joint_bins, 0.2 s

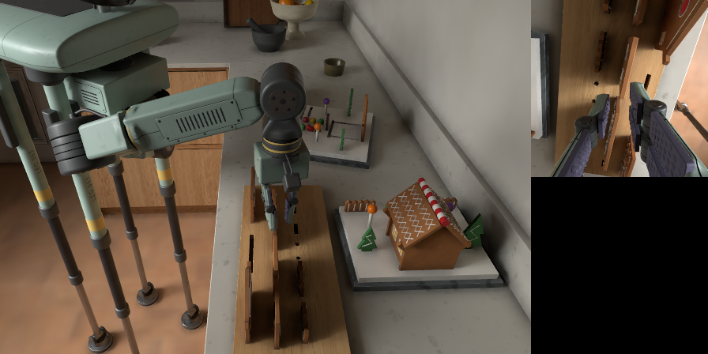R joints 67 116 -72 90 -62 106 78, 688 -128 166, 0 1 -100, -73 -69 -1, 21. Torso joints 619. Base. Camera 978 -648 682, -43 69 -59, 85 53 0

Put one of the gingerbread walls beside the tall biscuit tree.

132 124 118 127 122 120 145 44 128 128 128 128
